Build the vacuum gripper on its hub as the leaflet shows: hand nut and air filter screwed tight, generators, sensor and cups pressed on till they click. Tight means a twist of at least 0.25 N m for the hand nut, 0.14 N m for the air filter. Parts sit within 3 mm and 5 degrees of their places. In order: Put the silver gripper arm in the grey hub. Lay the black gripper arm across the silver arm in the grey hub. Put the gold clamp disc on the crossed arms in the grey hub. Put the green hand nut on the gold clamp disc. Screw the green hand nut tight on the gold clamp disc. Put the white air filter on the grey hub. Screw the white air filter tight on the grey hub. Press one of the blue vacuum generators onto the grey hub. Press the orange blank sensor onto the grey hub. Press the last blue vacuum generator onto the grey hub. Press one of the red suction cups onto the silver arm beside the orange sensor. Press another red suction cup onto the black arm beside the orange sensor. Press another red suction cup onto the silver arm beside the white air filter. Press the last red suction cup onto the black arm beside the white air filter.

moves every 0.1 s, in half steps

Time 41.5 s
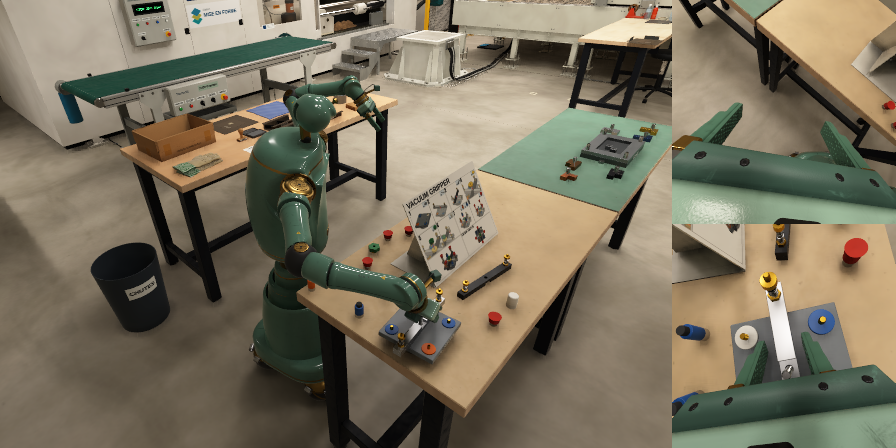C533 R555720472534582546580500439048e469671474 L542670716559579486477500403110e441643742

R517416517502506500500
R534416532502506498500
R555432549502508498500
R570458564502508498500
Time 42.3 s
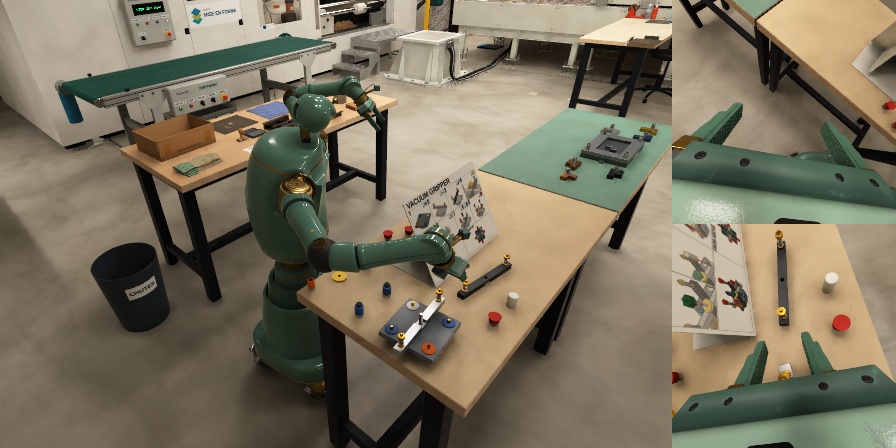C533 R580703494541581543571501430048e486671479 L542670716559579486477500403110e441643742

R580528574504510496500
R580530574504510496500
R580530572502510496500
R580530570500510496500
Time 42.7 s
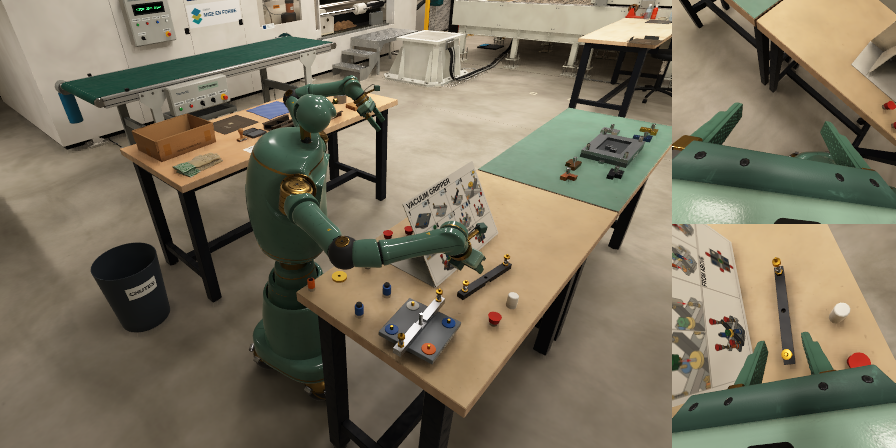C533 R597709510546579541566501425048e500674486 L542670716559579486477500403110e441643742

R578530570502510498500
R570528562502508498500
R555522549
R538516532500504498500
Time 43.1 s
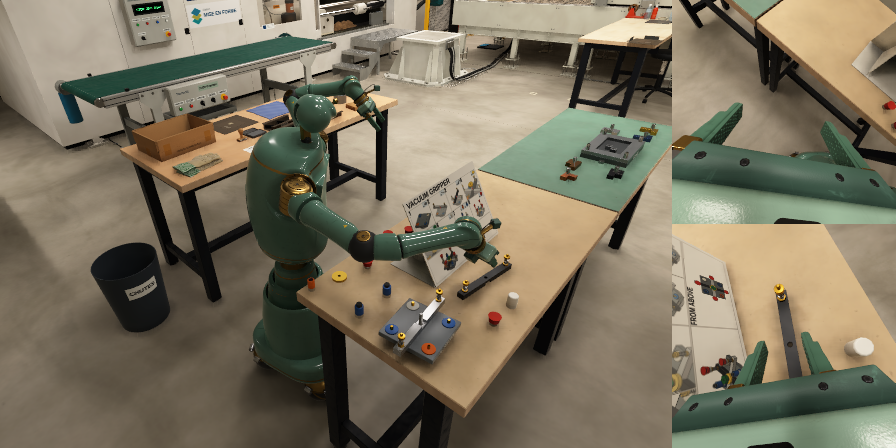C533 R612715523548578540562501422048e513677496 L542670716559579486477500403110e441643742

R521510519
R511506509
hold
hold
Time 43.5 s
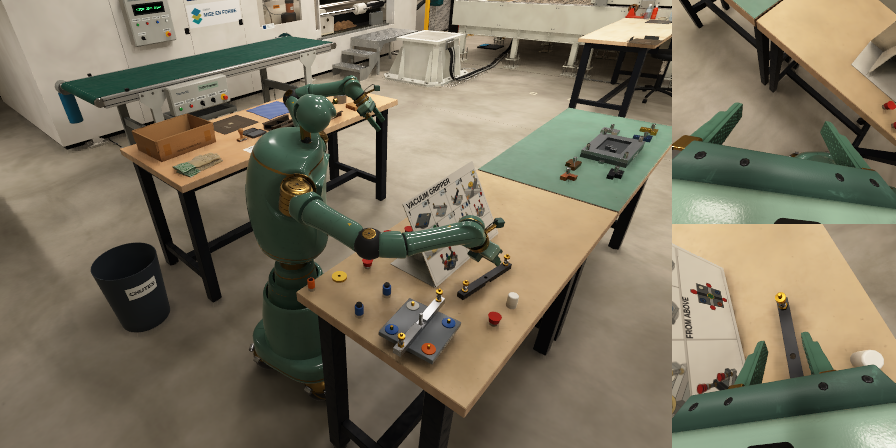C533 R615716526549578539561501421048e516677499 L542670716559579486477500403110e441643742

hold
R506514504
R516528507
R521542511
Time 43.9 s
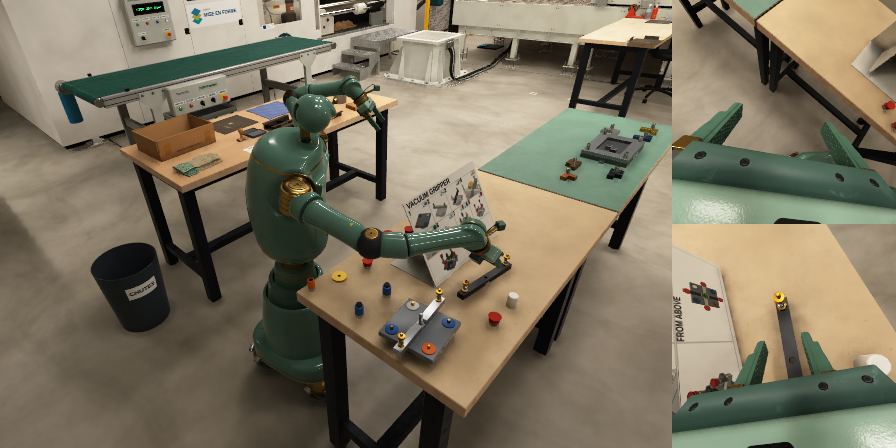C533 R618720527549578539561501421048e517679501 L542670716559579486477500403110e441643742

R521552511498502498500
R514558507
R508554502
R502542500
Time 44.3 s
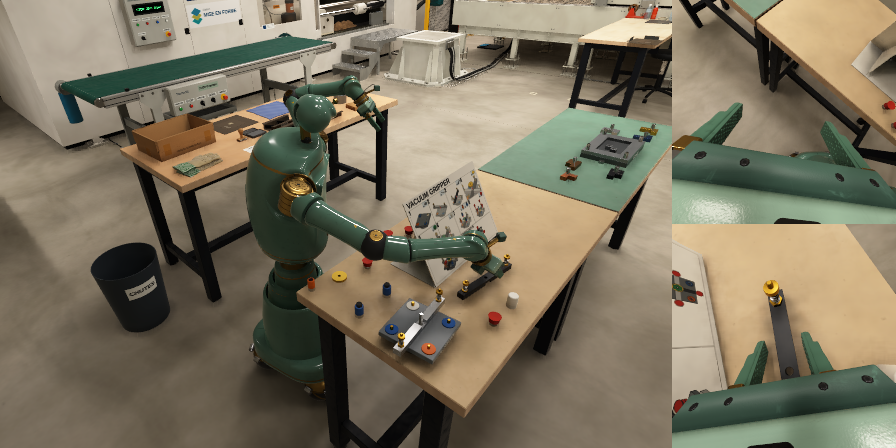C533 R620732528550578538561500421048e520684506 L542670716559579486477500403110e441643742

R500530500
R500514500
hold
hold
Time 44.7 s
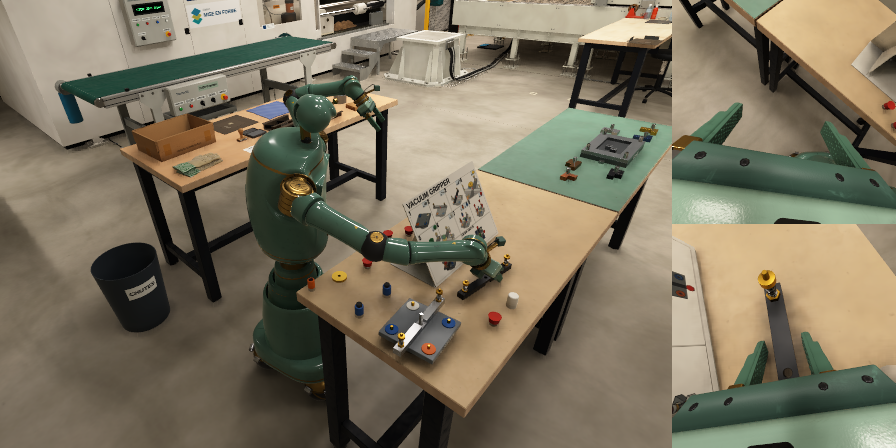C533 R620735528550578538561500421048e521686507 L542670716559579486477500403110e441643742

R498498500500500500460
R498500500500500500460
R498500500500500500469
hold
R500496500
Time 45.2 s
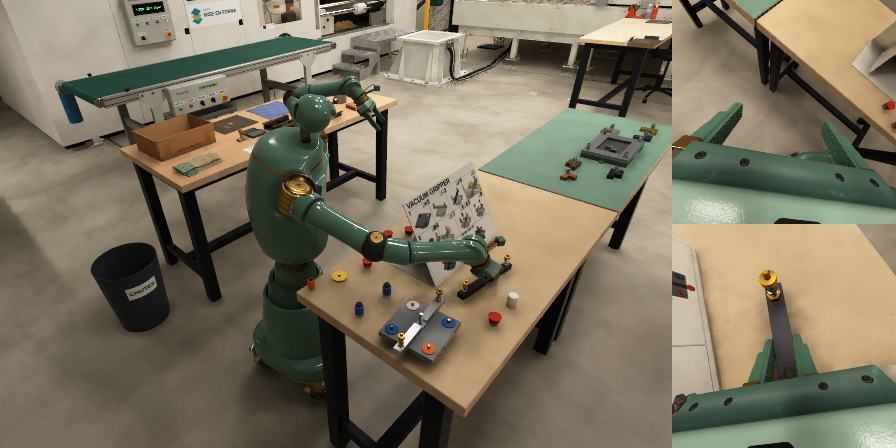C533 R620735528550578538561500421025e520686507 L542670716559579486477500403110e441643742

R500484500
R500466500500502500500
R496454498500506500500
R494452494500508500500
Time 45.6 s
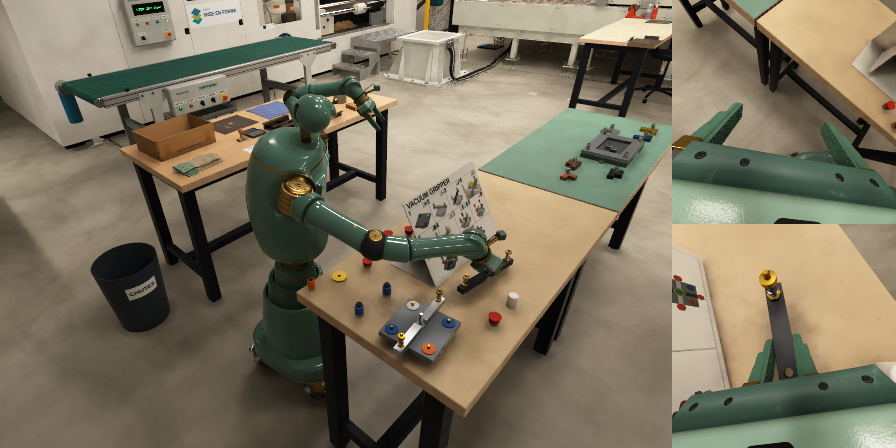C533 R620728528551578536558500419025e520683505 L542670716559579486477500403110e441643742

R496470494
R498488498500502500500
hold
hold
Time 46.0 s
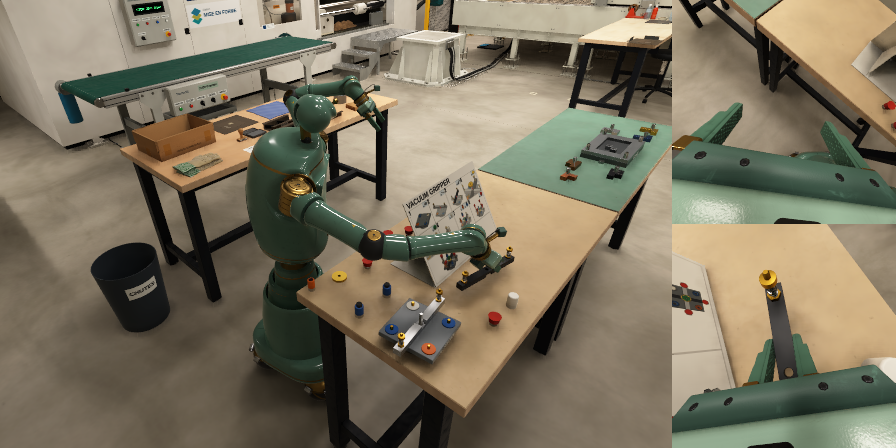C533 R620726528552578536557500418025e519682504 L542670716559579486477500403110e441643742

R491478490500506500500
R481458479500514500500
R466442462500522500500
R451440449502528500500
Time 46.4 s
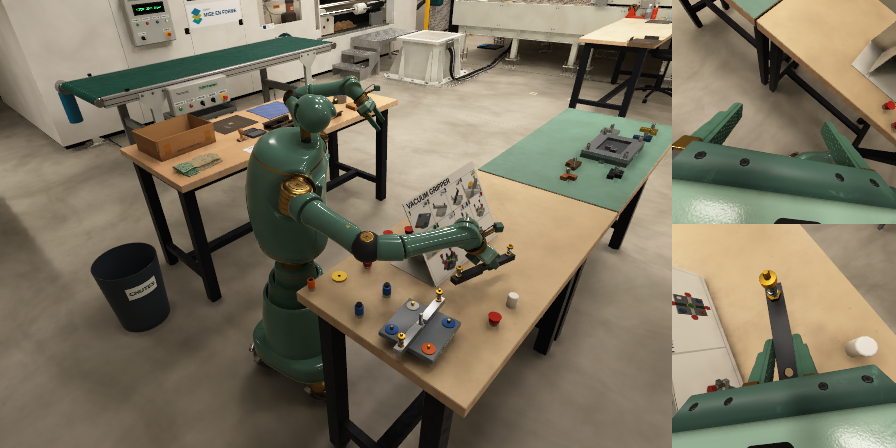C533 R615717522556578528546499411025e514679497 L542670716559579486477500403110e441643742

R442446439502532500500
R440458433500534500500
R438466433500536502500
R438472433500536502500
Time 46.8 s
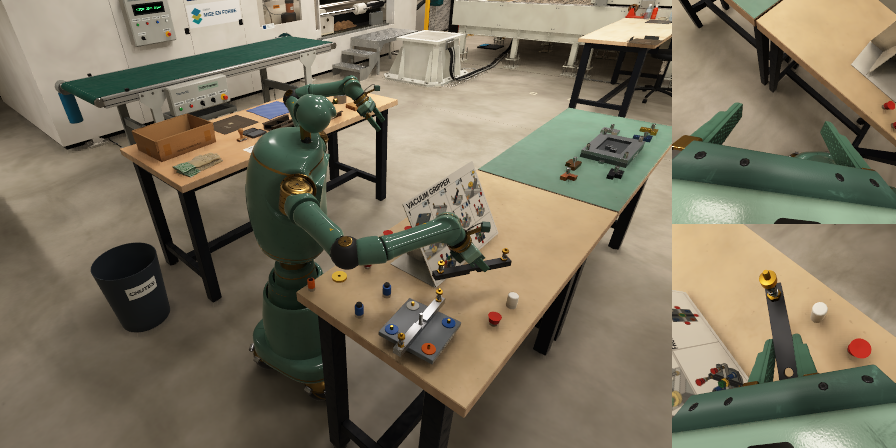C533 R602709508562578513521500402025e499674485 L542670716559579486477500403110e441643742

R438478435500536500500
R440482435500536500500
R440484435500536502500
R440482435500536502500
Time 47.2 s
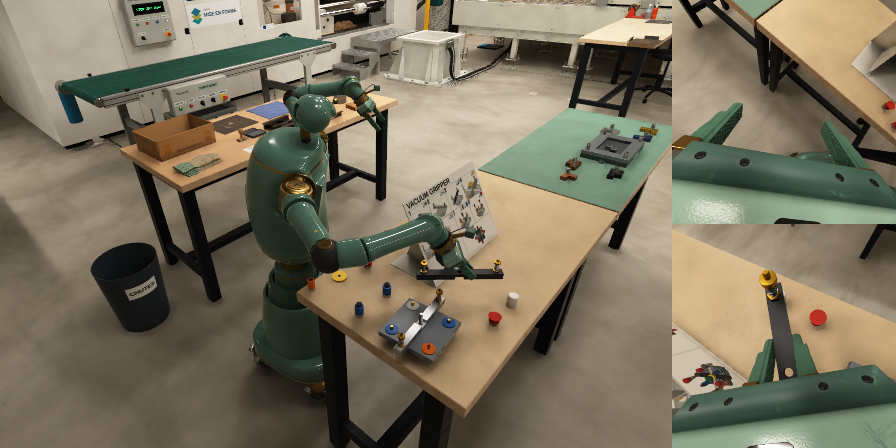C533 R590705494563578496494500400025e487672479 L542670716559579486477500403110e441643742

R438482433500536500500
R436482434500536500500
R434482432500536502500
R432480430500536502500
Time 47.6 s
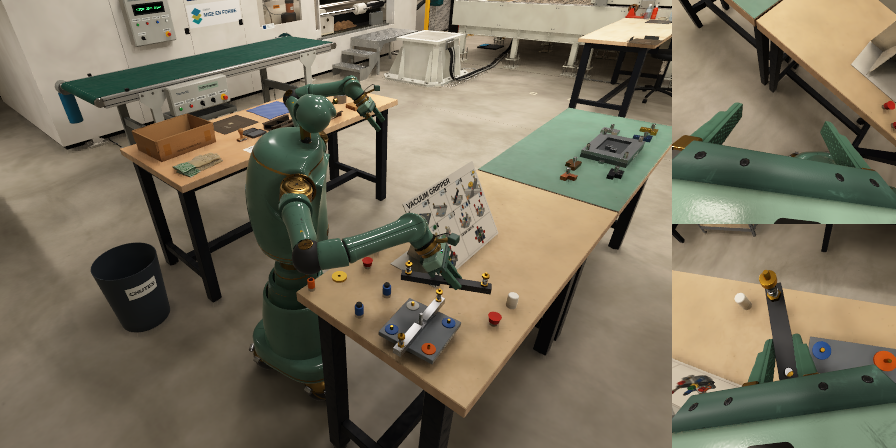C533 R576701479560578480468500405025e474669475 L542670716559579486477500403110e441643742

R428482426500536500500
R426486424500536500500
R430500430500532502500
R438516437500526502500
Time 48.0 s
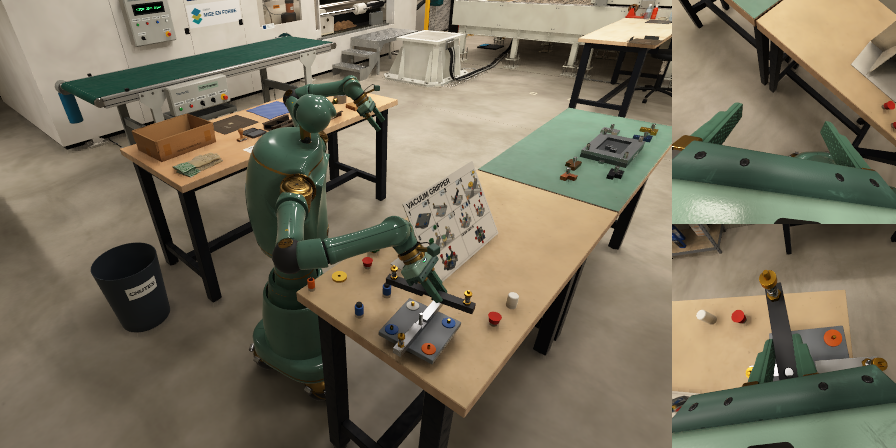C533 R561700464553578466446500416025e462667474 L542670716559579486477500403110e441643742

R458528458500520500500
R477532477500514500500
R492526492
R496516498
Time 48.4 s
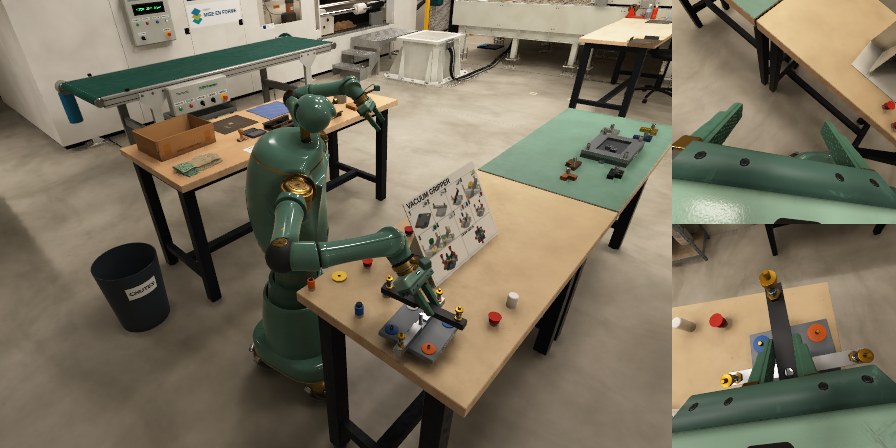C533 R557707459550578461439500421025e457666473 L542670716559579486477500403110e441643742

R498506500
hold
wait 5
R498500500
R498504498
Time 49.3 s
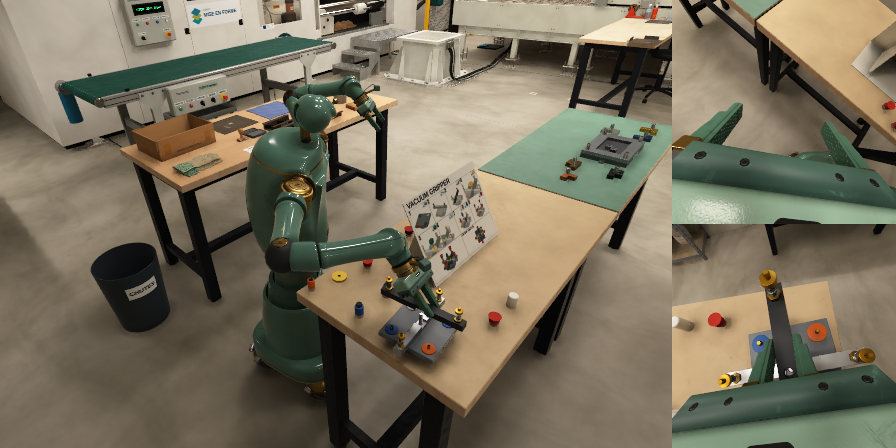C533 R557707459550578461439500421025e457666473 L542670716559579486477500403110e441643742

R500506498
R500506498
R500506498
R498508500
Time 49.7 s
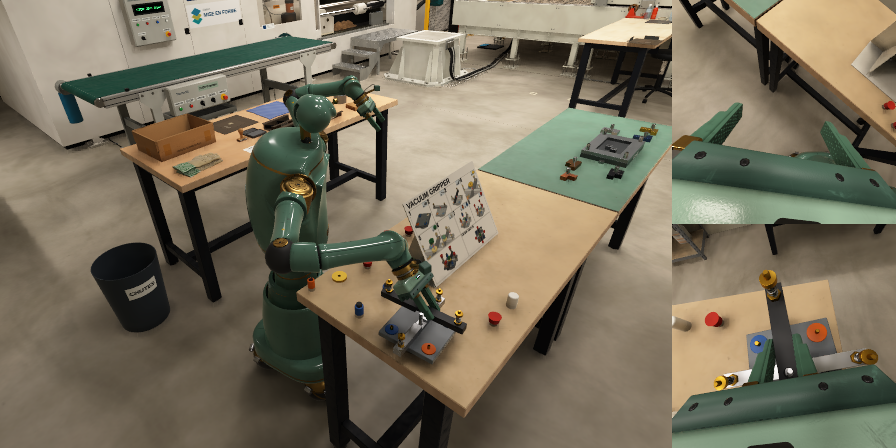C533 R557709458550578461439500421025e457667473 L542670716559579486477500403110e441643742

R498512500
R498514500500500502500
R498514500
R498514502
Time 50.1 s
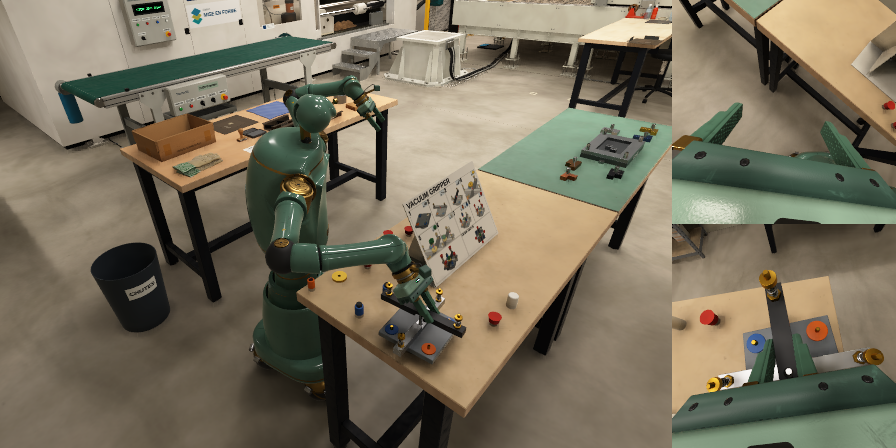C533 R557712458549578461439499421025e457667473 L542670716559579486477500403110e441643742

R498514502
R500512502
hold
R498500500
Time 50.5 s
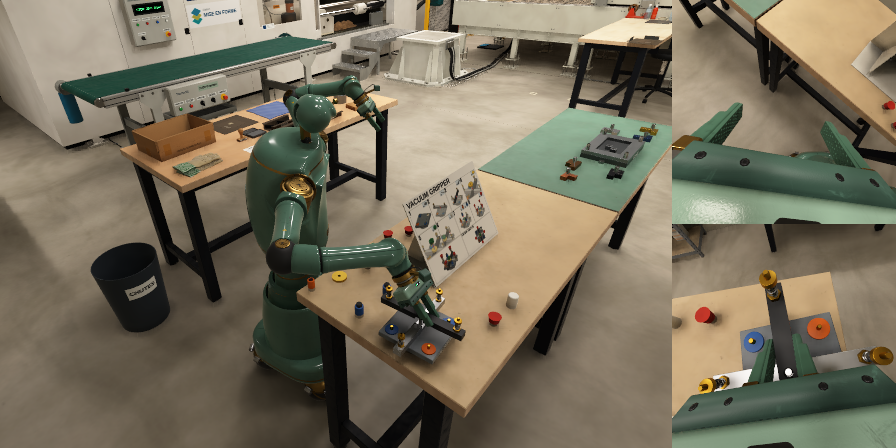C533 R557715458549578461439499421025e458667473 L542670716559579486477500403110e441643742

R498498500
hold
R500500500
R498510502
R498520502
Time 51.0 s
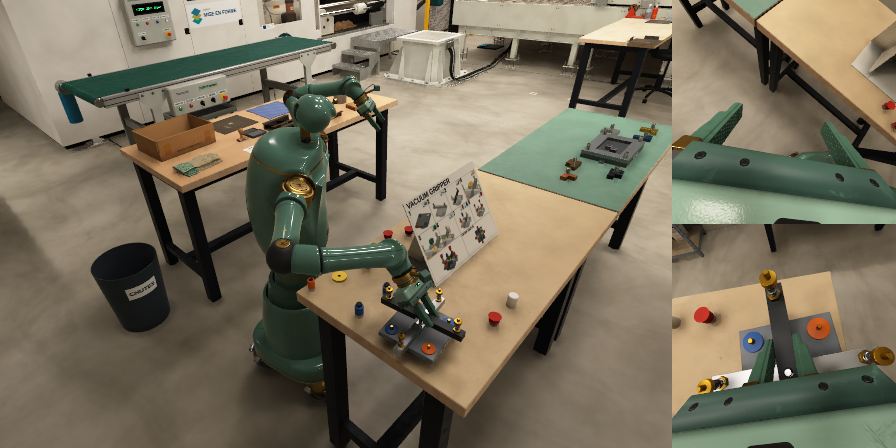C533 R557716458549578461439499421025e458667473 L542670716559579486477500403110e441643742

R498526500
R498528500
R498526502
R498518502
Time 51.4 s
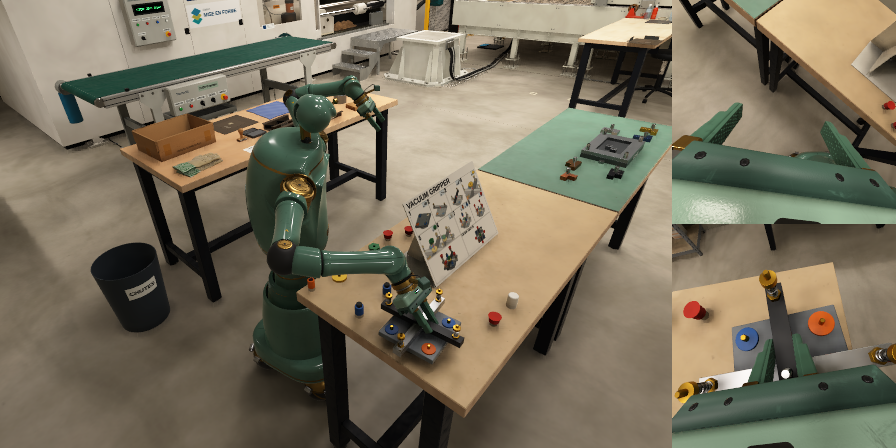C533 R557722458549578461439499421025e458668473 L542670716559579486477500403110e441643742

R498508500
hold
hold
hold
R500502500500500500532
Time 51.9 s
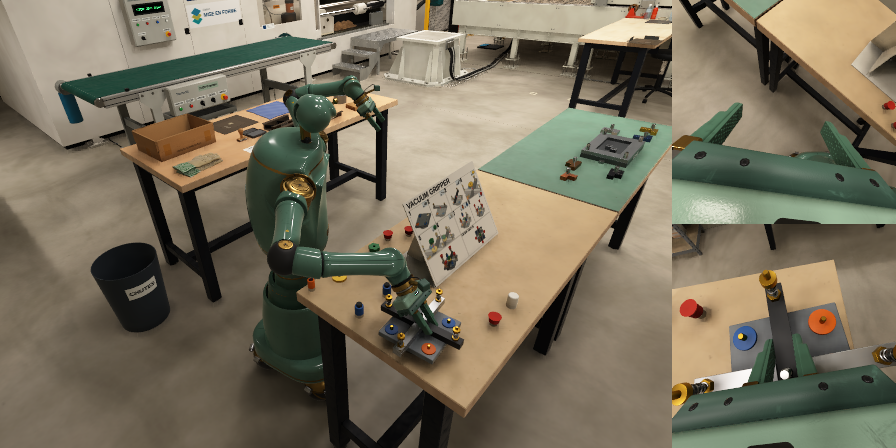C533 R557723458549578461439499421025e458668473 L542670716559579486477500403110e441643742

hold
hold
hold
R498484500500498500500
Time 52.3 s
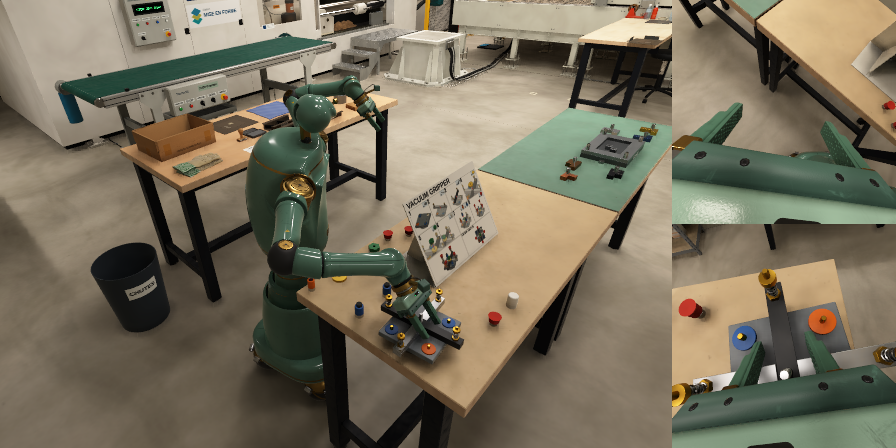C533 R557724458549578461439499421057e458668473 L542670716559579486477500403110e441643742

R498462502500492500500
R493436510500482498500
R483416523500466496500e452488501
R468416542498452496500
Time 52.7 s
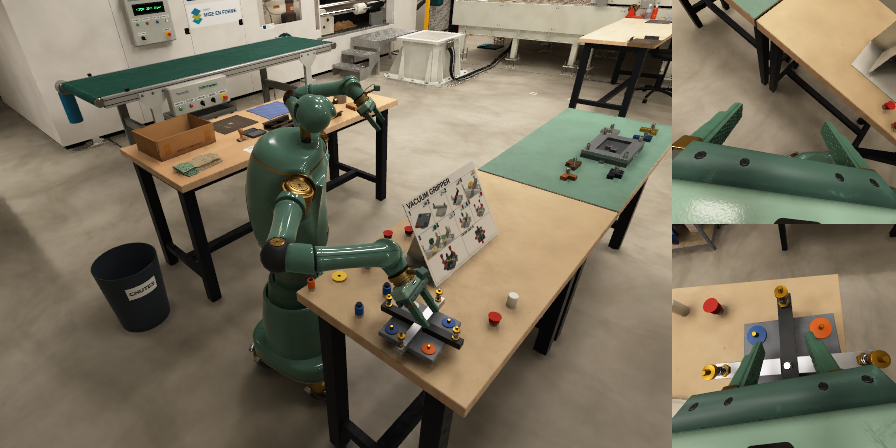C533 R555711461555577468451499413057e452666474 L542670716559579486477500403110e441643742

R449432563498442496500
R436456576500438496500
R431480582500434496500
R429498584500432496500e415498529
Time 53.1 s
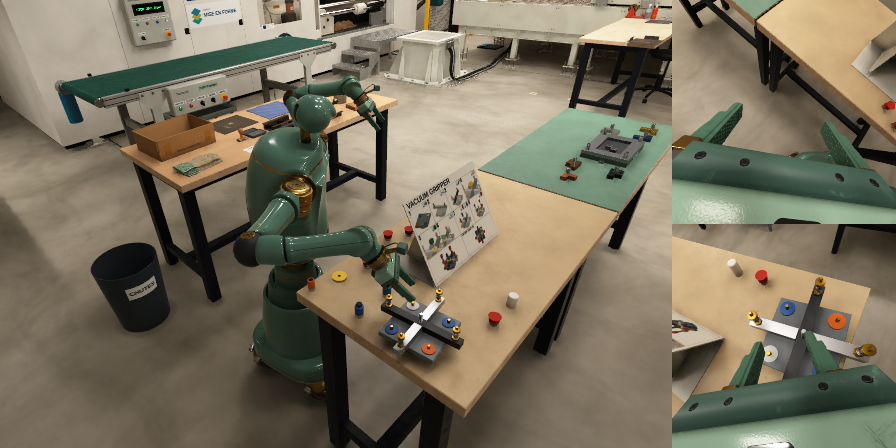C533 R543701476566575495493499400057e434662478 L541670716559579486477500403110e441643742

R429508582502432494500e424508530
R428514580504434496500e439514527
R428522580504432496500e451514525
R428524580504432496500e463516520
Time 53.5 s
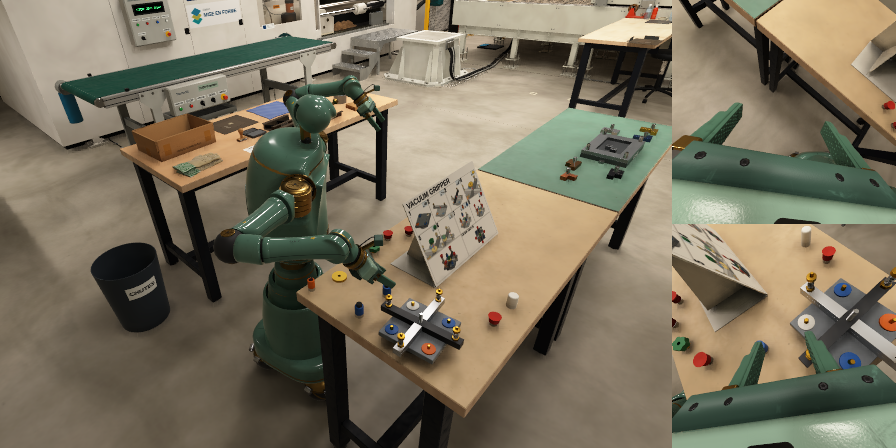C533 R527704493563572528541499409057e420664484 L541670716559579486477500403110e441643742

R426524578504432496500e469516518
R421526583504432498500e475510515
R417528583506432500500e483504511
R413528585506434500500e488498509
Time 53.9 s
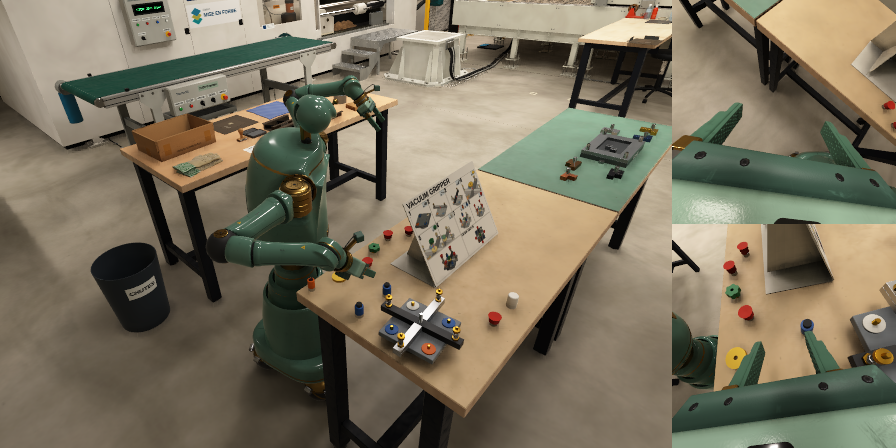C533 R510709510544570557579499439057e414667487 L542670716559579486477500403110e441643742

R411530585506436500500e484494509
R418526575504446500500e490492509
R437520558502462502500e492492506
R456514541502476502500
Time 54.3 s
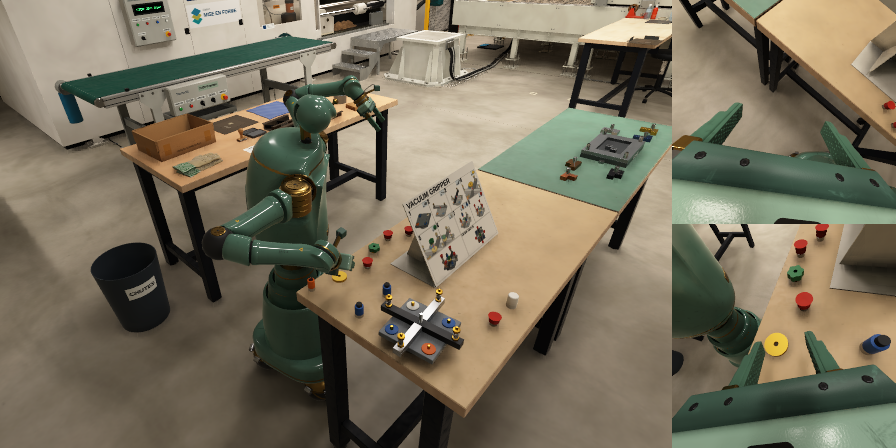C533 R494714525521568571596499473057e411666490 L542670716559579486477500403110e441643742

R471510524502486502500
R485504511502492502500
hold
R500500502
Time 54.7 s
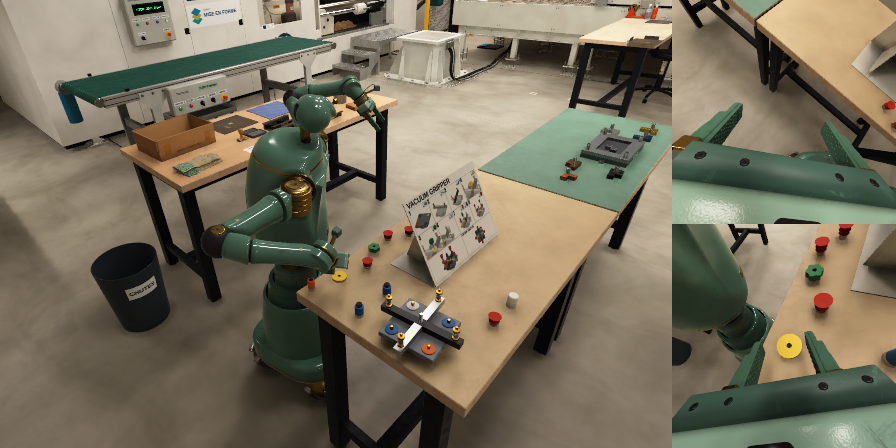C533 R490716528515567573598500480057e411665490 L542670716559579486477500403110e441643742

hold
hold
hold
R501512510500500500518
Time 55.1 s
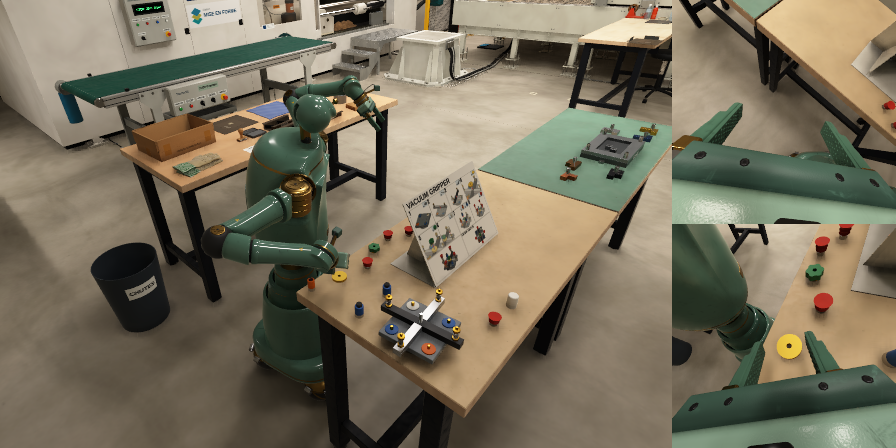C533 R490716529515567573598500480059e411665490 L542670716559579486477500403110e441643742

R503528520
R505542524
R507552522
R505556518
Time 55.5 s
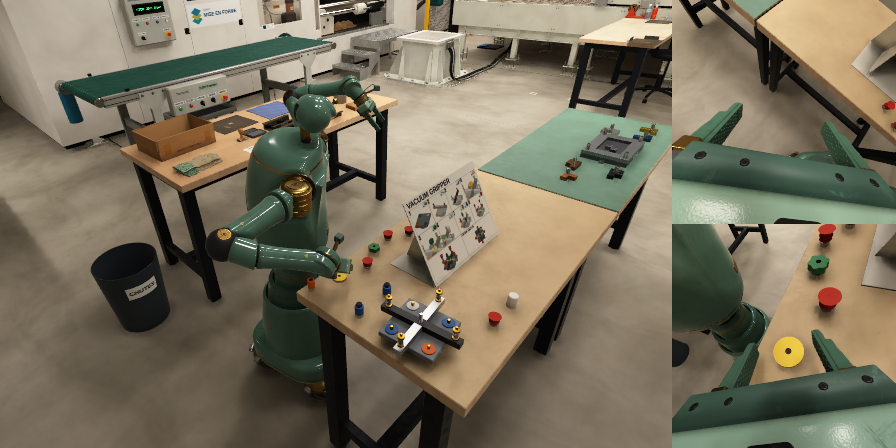C533 R492726534515567573598501480075e414666487 L542670716559579486477500403110e441643742

R503554510e519512487
R500542502e512510491
R498530500e508508496
R498516500
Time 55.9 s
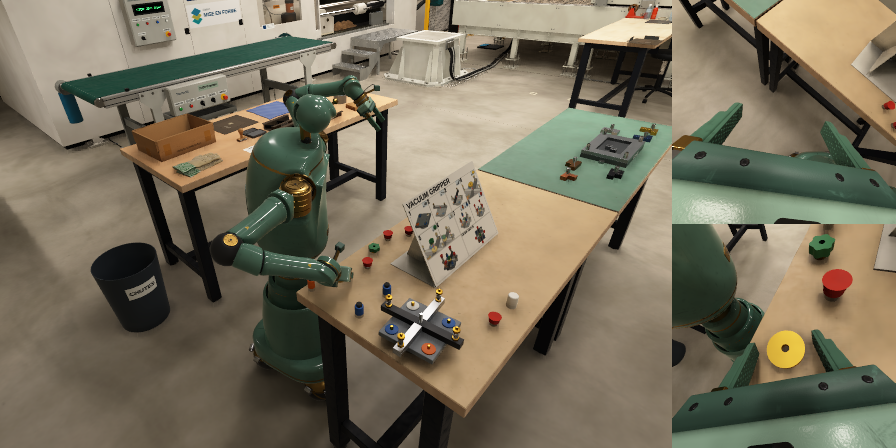C533 R491734535515567573598500480075e418668485 L541670716559579486477500403110e441643742

R500504500498500500500
hold
hold
R500500500500500500460
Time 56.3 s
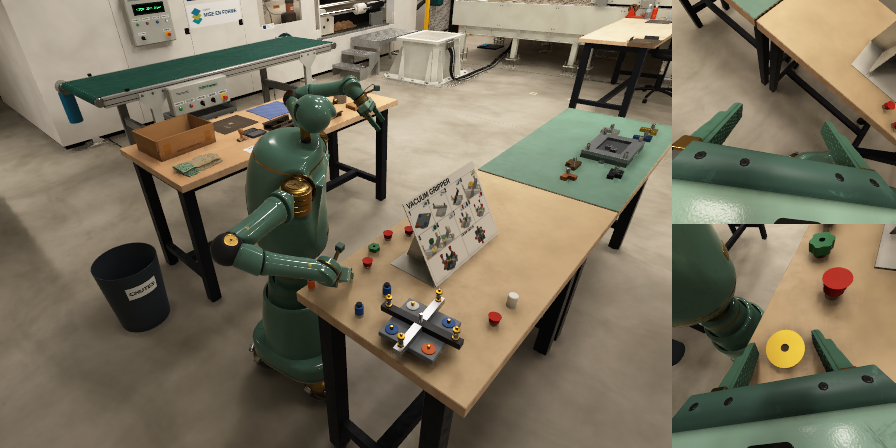C533 R492734535515567573598500480074e418668485 L542670716559579486477500403110e441643742

R500500500500500500460
R500500500500500500460
R498498500500500500490
R500496500500500500490
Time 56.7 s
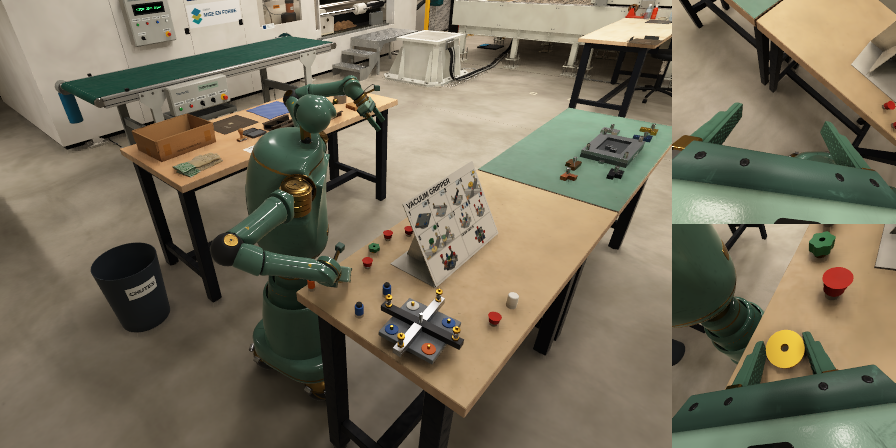C533 R492734535515567573598500480051e418668485 L542670716559579486477500403110e441643742

R500482500500500500490
R502466496500502500500
R505458486500506500500
R509462477502508500500
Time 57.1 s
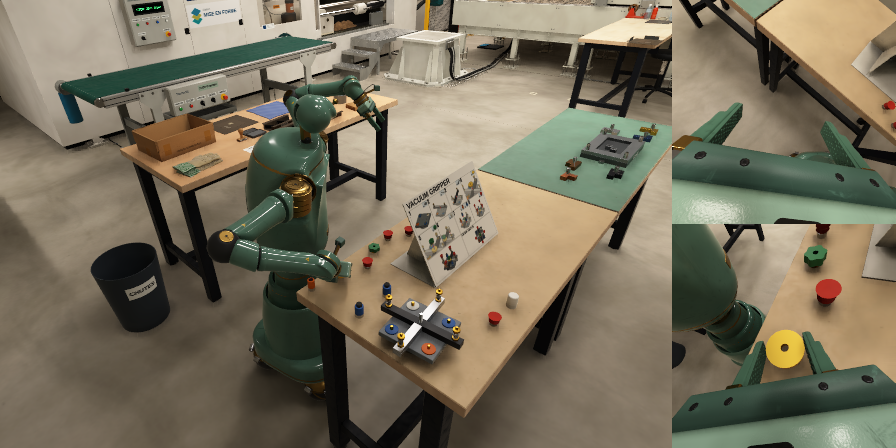C533 R492727533517567572597500477051e415667486 L541670716559579486477500403110e441643742

R507478484502506500500
hold
hold
hold
R505490480500506498500
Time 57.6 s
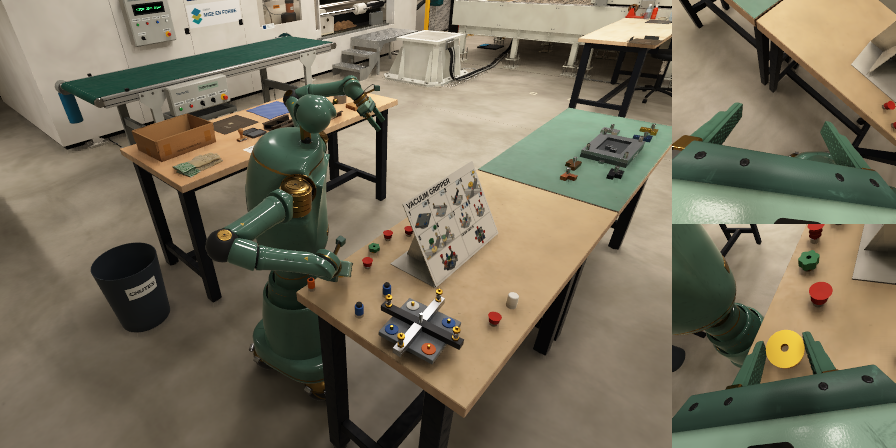C533 R493726531518567572597500475051e414666487 L542670716559579486477500403110e441643742

R510480457500512498500e485504511
R510474433500518500500e483504513
R511470415500522500500e483500513
R513470405500526500500e487498511
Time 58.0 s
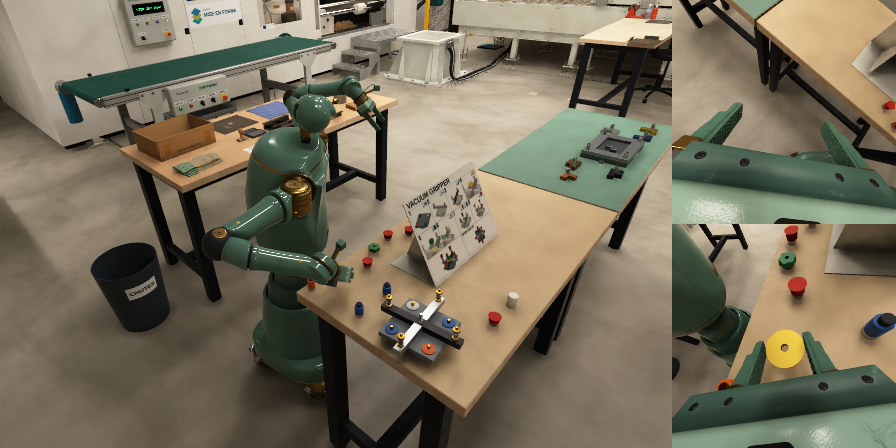C533 R496721518527567569593500463051e411667490 L541670716559579486477500403110e441643742

R512472399500528500500e492498506
R514472399500530500500e496498502
R518470399500532500500e502500498
R531470406500534500500
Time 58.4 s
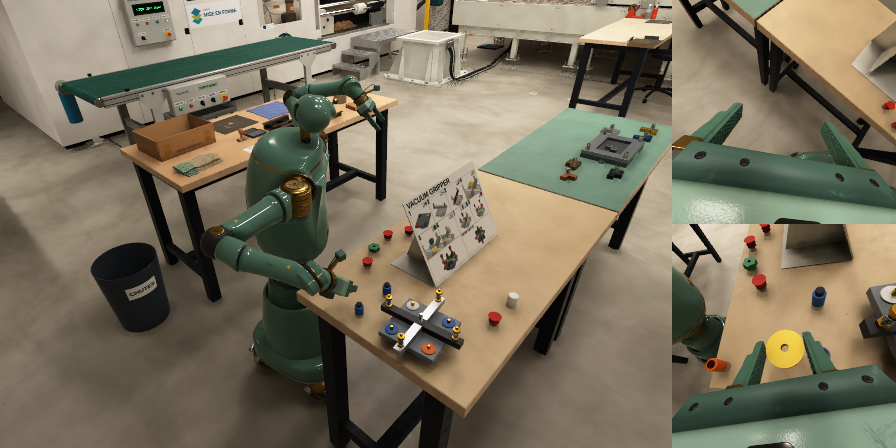C533 R499714496542567562583500444051e410666490 L541670716560579486477500403110e441643742

R541470416500536500500
R554468425500536500500
R566468434500536498500
R579468443498536498500e537506476
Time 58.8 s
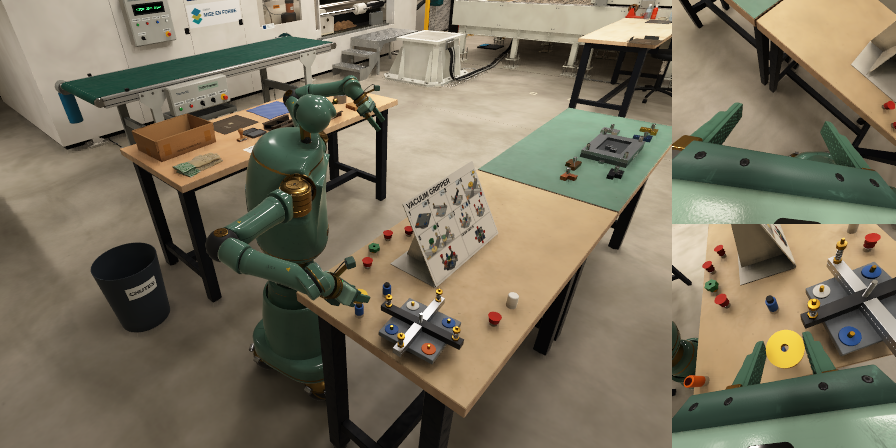C533 R510708480556567549565501424051e415666486 L541670716560579486477500403110e441643742

R587468449498538500500e543504474
R593468451500536500500e552500471
R591474451500532498500
R581490451500528498500
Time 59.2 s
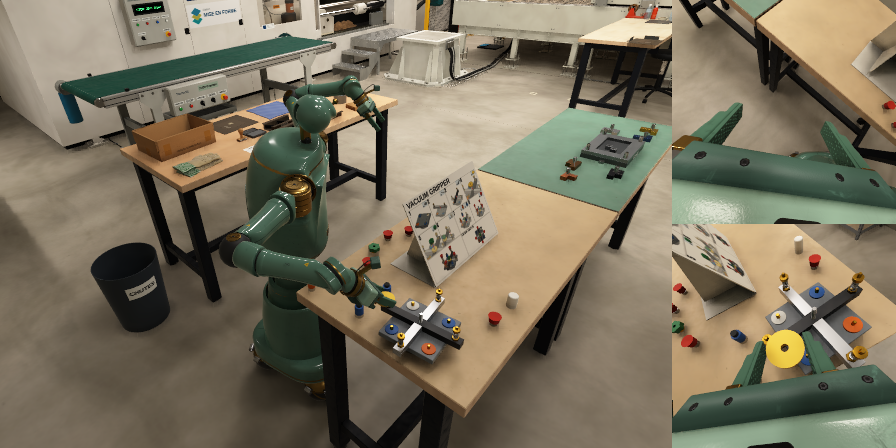C533 R529702469566567534545501411051e427666480 L542670716559579486477500403110e441644742

R564504454498524498500
R540520468498518498500
R521530481498512500500
R508526492500506500500
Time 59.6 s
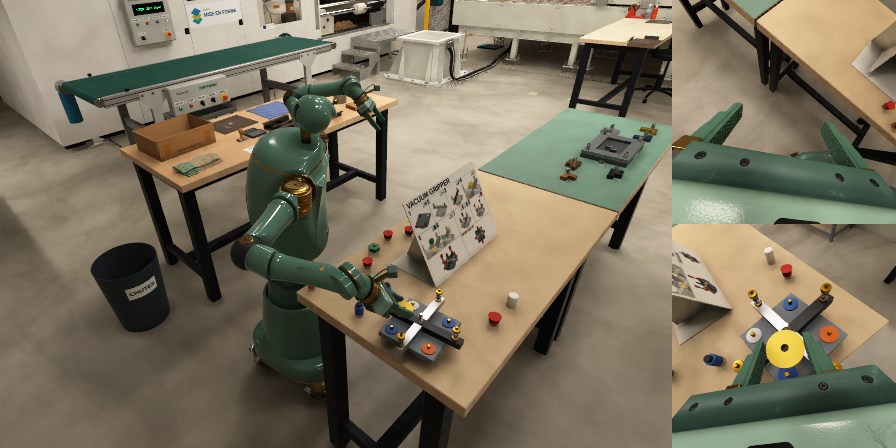C533 R539705461570567524532500405051e434666478 L542670716559579486477500403110e441643742

R502516498
R500508502
R500502502
hold
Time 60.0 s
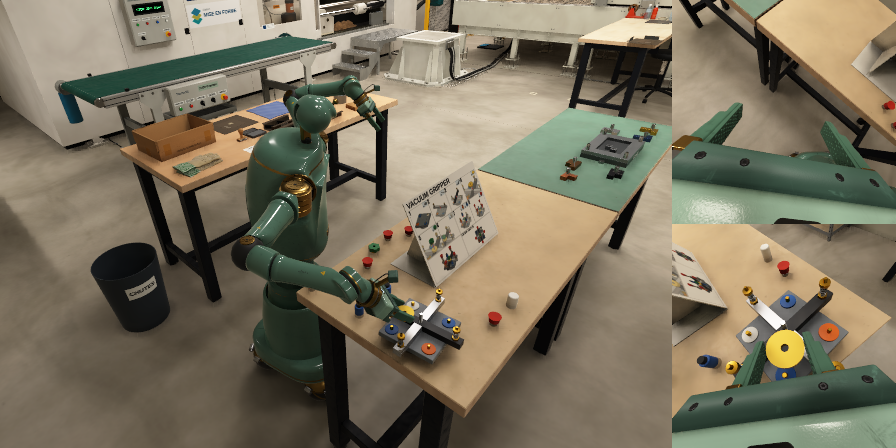C533 R539708461570567524532500405051e434666477 L542670716559579486477500403110e441643742

hold
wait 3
R508500504
R518500505
R527502509
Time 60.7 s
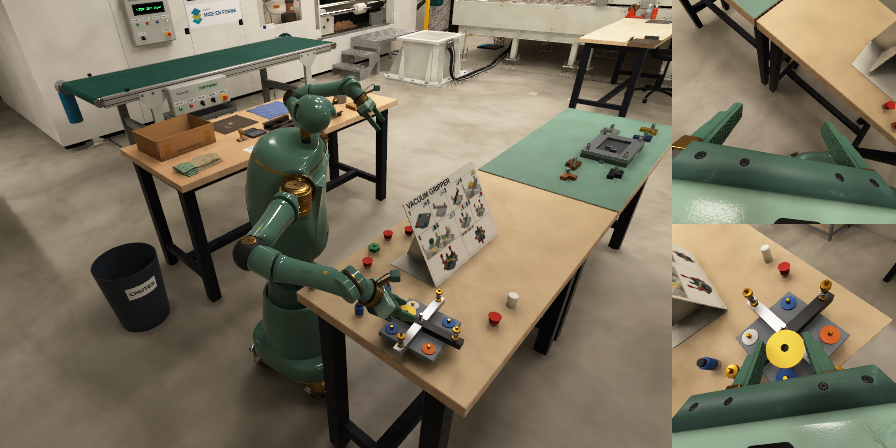C533 R541708462570567524532500405051e436666477 L541670716559579486477500403110e441643742

R533502510
R535502510
R533502510
R529502508
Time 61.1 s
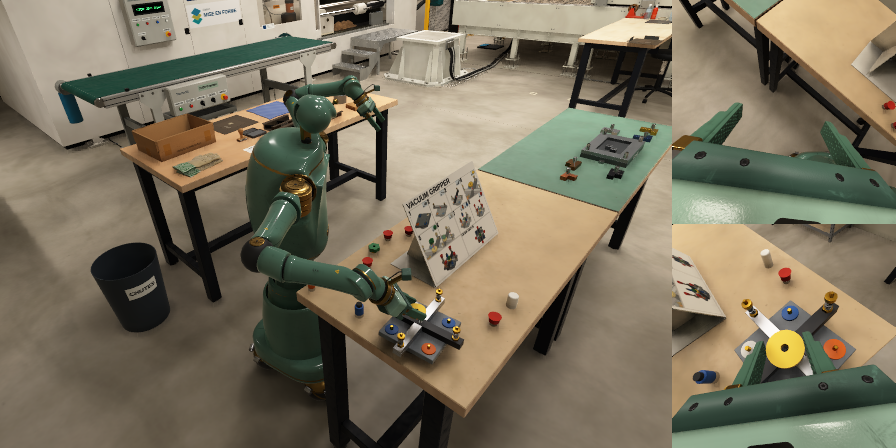C533 R549709464570567524532500405051e441666475 L542670716559579486477500403110e441643742

R522502507
R510504503
R502508502
R500512500
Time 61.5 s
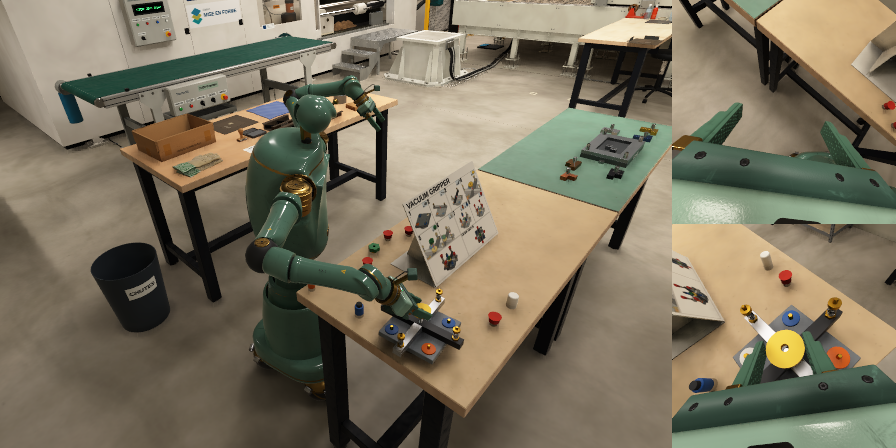C533 R551710465570567524531500405051e444667475 L542670716559579486477500403110e441643742

R500512500
R500512500
R498510500
R498506500
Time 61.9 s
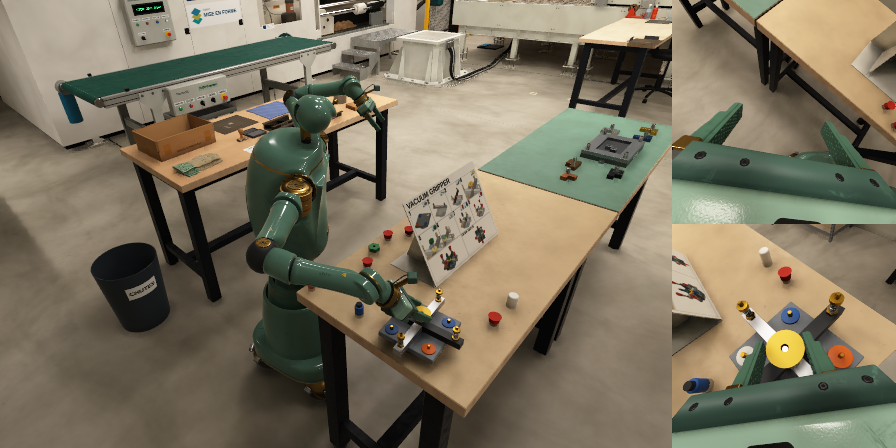C533 R552713465570567524532500405051e444667475 L542670716559579486477500403110e441643742

hold
hold
hold
R500512500
